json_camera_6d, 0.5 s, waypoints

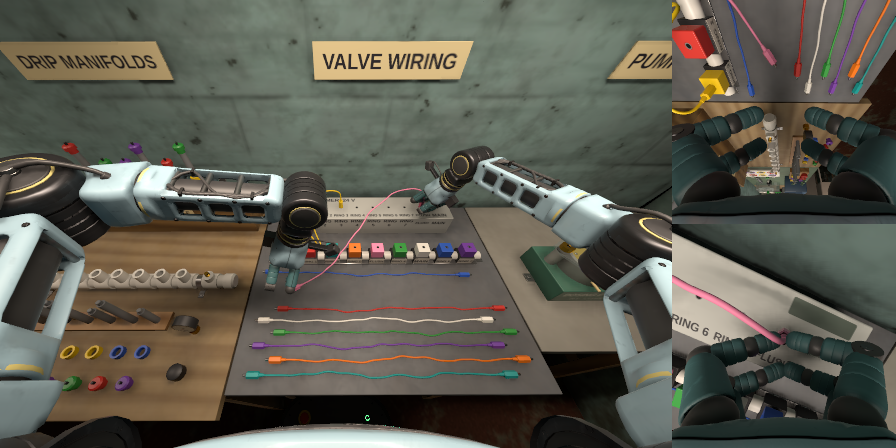R 281 -55 717, -14 39 91, 91 -32 28, 2, tips 19 -9 108, 19 9 108, -19 6 110, -19 -5 110. L -120 102 492, -34 62 71, 0 75 -66, 35, tips 19 26 110, 19 -26 110, -19 -25 110, -19 25 110. Base. Head 0 49. Camera 592, 0 -66 -75
{"right": {"position": [0.281, -0.055, 0.717], "rotation": [-0.395, -0.865, 0.309, 0.908, -0.316, 0.276], "gripper": 0.002, "thumb": [0.019, -0.009, 0.108], "index": [0.019, 0.009, 0.108], "middle": [-0.019, 0.006, 0.110], "ring": [-0.019, -0.005, 0.110]}, "left": {"position": [-0.120, 0.102, 0.492], "rotation": [0.942, 0.220, 0.254, 0.002, 0.754, -0.657], "gripper": 0.035, "thumb": [0.019, 0.026, 0.110], "index": [0.019, -0.026, 0.110], "middle": [-0.019, -0.025, 0.110], "ring": [-0.019, 0.025, 0.110]}, "base": [0.000, 0.000, 0.000], "head": [-0.001, 0.850]}

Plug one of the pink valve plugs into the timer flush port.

{"right": {"position": [0.281, -0.058, 0.714], "rotation": [-0.396, -0.863, 0.312, 0.908, -0.316, 0.276], "gripper": 0.023, "thumb": [0.019, -0.018, 0.109], "index": [0.019, 0.020, 0.109], "middle": [-0.019, 0.019, 0.109], "ring": [-0.019, -0.019, 0.109]}, "left": {"position": [-0.121, 0.132, 0.536], "rotation": [0.900, 0.028, 0.434, 0.282, 0.721, -0.633], "gripper": 0.016, "thumb": [0.019, 0.016, 0.109], "index": [0.019, -0.016, 0.109], "middle": [-0.019, -0.017, 0.109], "ring": [-0.019, 0.017, 0.109]}, "base": [0.000, 0.000, 0.000], "head": [-0.002, 0.850]}
